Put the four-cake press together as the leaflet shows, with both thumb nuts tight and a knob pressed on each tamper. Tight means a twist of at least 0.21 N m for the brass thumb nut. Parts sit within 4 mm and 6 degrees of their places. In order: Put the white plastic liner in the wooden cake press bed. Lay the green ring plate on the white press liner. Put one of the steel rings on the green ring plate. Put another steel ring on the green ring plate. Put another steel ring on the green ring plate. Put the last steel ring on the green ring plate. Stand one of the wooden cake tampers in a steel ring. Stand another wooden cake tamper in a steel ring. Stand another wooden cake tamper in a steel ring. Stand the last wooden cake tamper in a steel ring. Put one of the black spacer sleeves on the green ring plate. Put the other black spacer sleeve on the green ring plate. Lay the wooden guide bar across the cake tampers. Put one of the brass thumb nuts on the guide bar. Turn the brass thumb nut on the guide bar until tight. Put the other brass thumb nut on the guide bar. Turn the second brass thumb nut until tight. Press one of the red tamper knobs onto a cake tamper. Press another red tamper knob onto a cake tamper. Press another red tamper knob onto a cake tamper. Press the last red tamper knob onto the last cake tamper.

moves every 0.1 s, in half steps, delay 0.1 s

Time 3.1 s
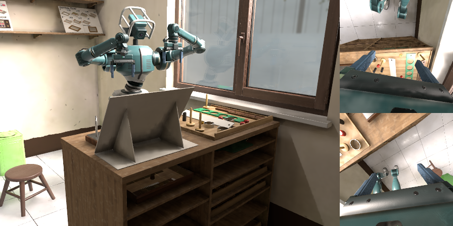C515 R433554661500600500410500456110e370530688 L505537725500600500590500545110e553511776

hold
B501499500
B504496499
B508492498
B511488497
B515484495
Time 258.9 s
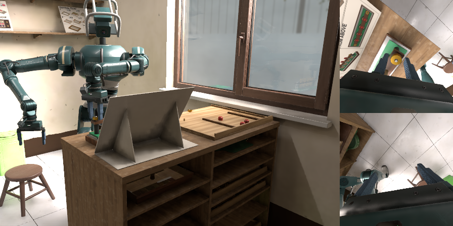C515 R313644618500600500401500485110e269544658 L420588556501600501406501535042e456533621

L501500501500444500500
L500500500500466500500
L500500500
hold
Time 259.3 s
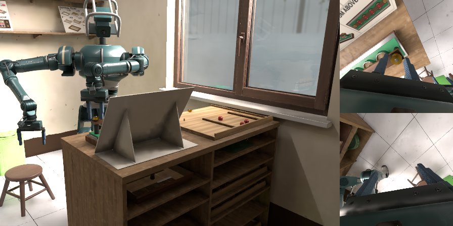C515 R313644618500600500401500485110e269544658 L420588556501600501400501504042e457533621

hold
hold
hold
hold
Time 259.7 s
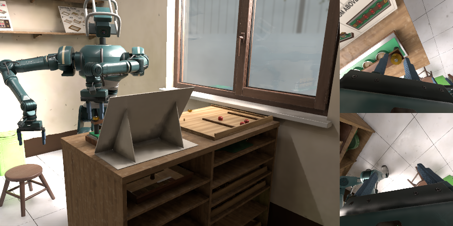C515 R313644618500600500401500485110e269544658 L420588556501600501400501504042e456533621

L500500500500500500497
hold
L500500500500500500497
hold
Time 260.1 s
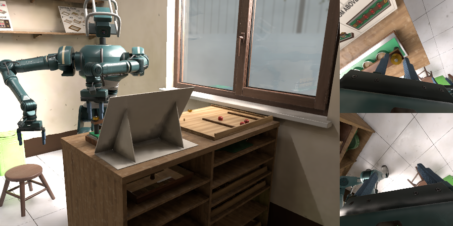C515 R313644618500600500401500485110e269544658 L420588556501600501400501504036e456533621

L500500500500500500497
hold
L500500500500500500497
hold
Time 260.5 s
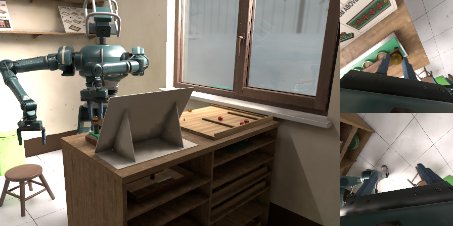C515 R313644618500600500401500485110e269544658 L420588556501600501400501504033e456533621

L500500500500500500497
hold
L500500500500500500497
hold
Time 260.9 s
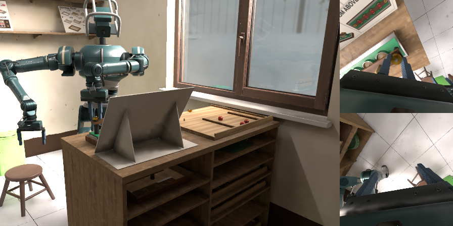C515 R313644618500600500401500485110e269544658 L420588556501600501400501504028e456533621

L500500500500500500497
hold
hold
hold
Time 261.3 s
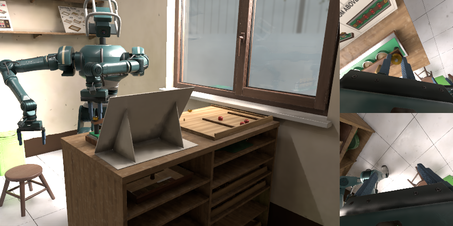C515 R313644618500600500401500485110e269544658 L420588556501600501400501504027e457533621

L500500500500500500497
hold
hold
hold
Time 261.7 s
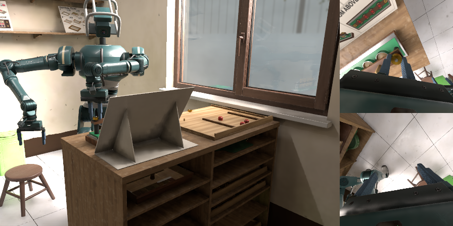C515 R313644618500600500401500485110e269544658 L420588556501600501400501504027e457533621

hold
hold
hold
hold
